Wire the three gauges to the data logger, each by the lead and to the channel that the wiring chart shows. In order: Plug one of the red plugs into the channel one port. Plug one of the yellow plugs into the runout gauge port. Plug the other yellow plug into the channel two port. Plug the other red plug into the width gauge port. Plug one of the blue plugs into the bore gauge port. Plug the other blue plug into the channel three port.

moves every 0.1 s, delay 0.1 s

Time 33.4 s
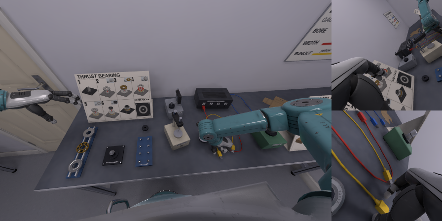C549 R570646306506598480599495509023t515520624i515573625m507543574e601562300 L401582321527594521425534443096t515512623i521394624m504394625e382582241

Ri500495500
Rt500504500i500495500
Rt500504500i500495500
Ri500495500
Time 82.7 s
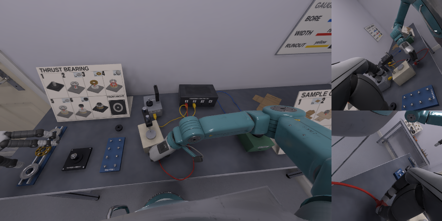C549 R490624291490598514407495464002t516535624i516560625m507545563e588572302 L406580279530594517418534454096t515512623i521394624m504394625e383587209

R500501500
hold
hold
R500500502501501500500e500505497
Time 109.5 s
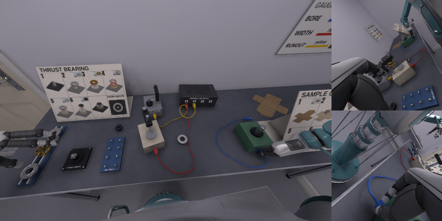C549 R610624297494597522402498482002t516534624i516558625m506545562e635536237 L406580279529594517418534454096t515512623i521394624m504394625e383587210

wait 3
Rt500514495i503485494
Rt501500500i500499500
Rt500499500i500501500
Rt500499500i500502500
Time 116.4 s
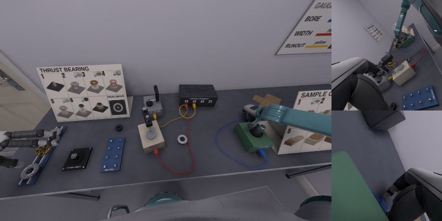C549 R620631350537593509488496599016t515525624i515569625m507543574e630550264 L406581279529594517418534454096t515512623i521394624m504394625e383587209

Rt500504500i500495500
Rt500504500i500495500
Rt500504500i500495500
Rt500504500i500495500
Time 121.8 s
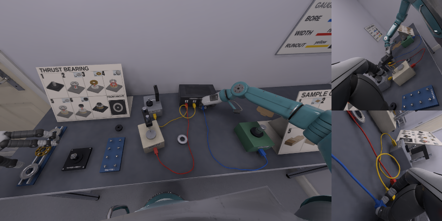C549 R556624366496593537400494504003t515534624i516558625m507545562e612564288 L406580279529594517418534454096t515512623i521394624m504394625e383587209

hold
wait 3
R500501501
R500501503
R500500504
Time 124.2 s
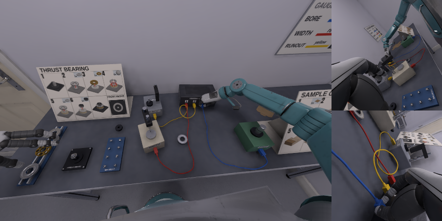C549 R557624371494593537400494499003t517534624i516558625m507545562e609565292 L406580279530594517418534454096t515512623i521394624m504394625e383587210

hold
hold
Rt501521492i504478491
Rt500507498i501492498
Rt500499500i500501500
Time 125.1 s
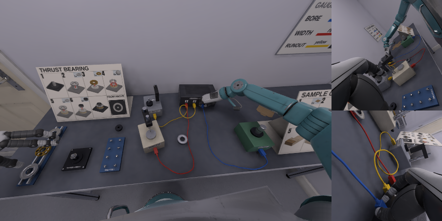C549 R557624370494592538400494500007t516532624i516562626m507545562e609564291 L406580279529594517418534454096t515512623i521394624m504394625e383587209

Rt500491500i500510499m500497504
Ri500510500m500500505
Ri500505501m500499507
Rm499500506
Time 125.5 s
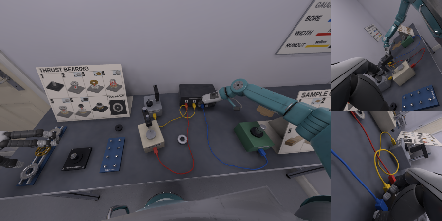C549 R557624370494592538400494500017t516525624i515570625m507543566e609564291 L406580279529594517418534454096t515512623i521394624m504394625e383587210

Rm499500506
hold
hold
R500493497t500500501m500500501
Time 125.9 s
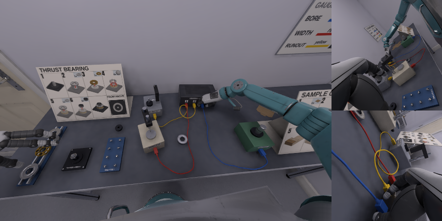C549 R557624370494592538400494500020t516523624i515571626m506543573e609564291 L406580279529594517418534454096t515512623i521394624m504394625e383587210

R500486494m500500501
R501480492
R501477491
R501475490
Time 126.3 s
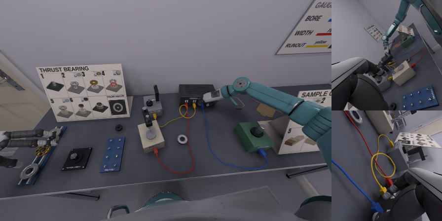C549 R557618367494592538400494500020t516523625i515571626m506543574e613560288 L406580279530594517418534454096t515512623i521394624m504394625e383587210

R501476490
R501485493
hold
hold
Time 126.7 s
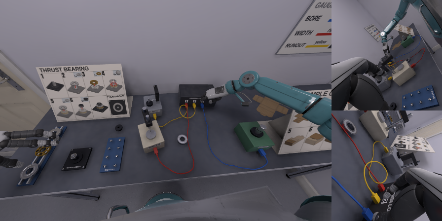C549 R558610364494592538400494500020t516523625i515571626m506543574e616557286 L406580279530594517418534454096t515512623i521394624m504394625e383587210

hold
hold
R507489492t500498500i500501500
R514479485t500493500i500507500
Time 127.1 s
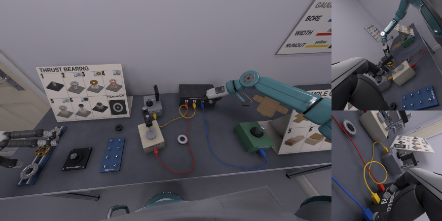C549 R558610364494593538400494500020t516523625i515571626m506543574e617557285 L406580279530594517418534454096t515512623i521394624m504394625e383587209

R518474481t500487500i500512500
R517474481t500483500i500516500
R516475482t500482500i500518500
R516476482t500482500i500515500
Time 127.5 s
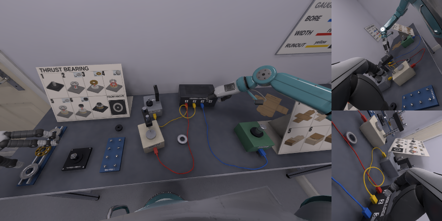C549 R564600357494592538400494500037t515511625i515583626m506543574e623552279 L406580279530594517418534454096t515512623i521394624m504394625e383587210

R517476482t500483499i500516498
R516478483t500488498i500511498
R510486489
R503495496
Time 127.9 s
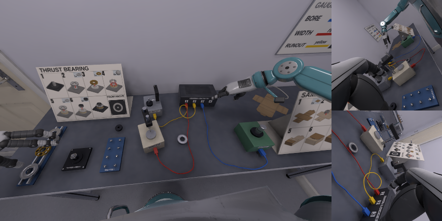C549 R571590350494592538400494500068t515490624i515603624m506543574e628546271 L406580279530594517418534454096t515512623i521394624m504394625e383587210

hold
hold
hold
hold
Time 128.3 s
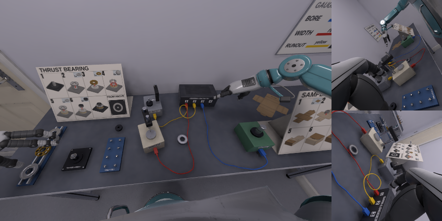C549 R572589348494592538400494500071t515488623i515604624m506543574e629545269 L406580279530594517418534454096t515512623i521394624m504394625e383587209

hold
hold
hold
hold
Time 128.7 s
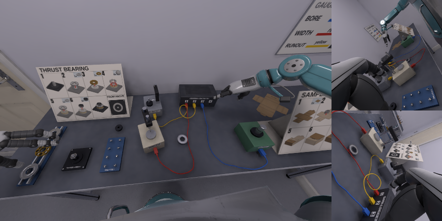C549 R572589349494592538400494500071t515488623i515604624m506543574e629545269 L406580279529594517418534454096t515512623i521394624m504394625e383587209

hold
hold
hold
hold
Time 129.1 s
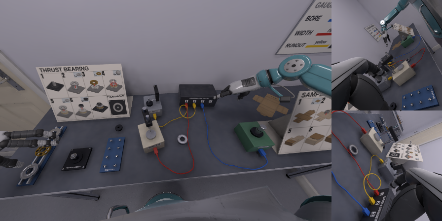C549 R572589349494592538400494500071t515488623i515604624m506543574e629545270 L406580279529594517418534454096t515512623i521394624m504394625e383587210

done
